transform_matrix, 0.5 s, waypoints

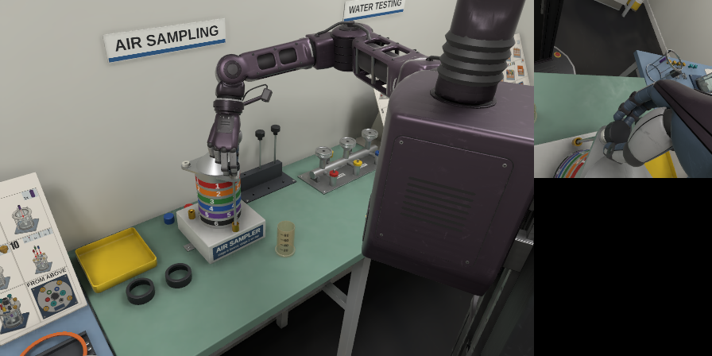R 466 -165 1027, 5 -16 -99, -33 93 -17, 26, tips 13 20 105, 20 59 105, 5 58 105, -8 33 55, -18 33 49. Base. Camera 47 478 1487, 39 -75 -54, -88 -47 1
matrix: -0.944 -0.326 0.055 0.466 -0.330 0.930 -0.163 -0.165 0.002 -0.172 -0.985 1.027; gripper: 0.026; thumb: 0.013 0.020 0.105; index: 0.020 0.059 0.105; middle: 0.005 0.058 0.105; ring: -0.008 0.033 0.055; little: -0.018 0.033 0.049
base: 0.000 0.000 0.000

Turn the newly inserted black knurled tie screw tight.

matrix: -0.919 -0.390 0.064 0.465 -0.395 0.903 -0.166 -0.166 0.007 -0.178 -0.984 1.027; gripper: 0.007; thumb: 0.014 0.041 0.099; index: 0.019 0.050 0.103; middle: 0.005 0.049 0.102; ring: -0.008 0.033 0.052; little: -0.017 0.033 0.047
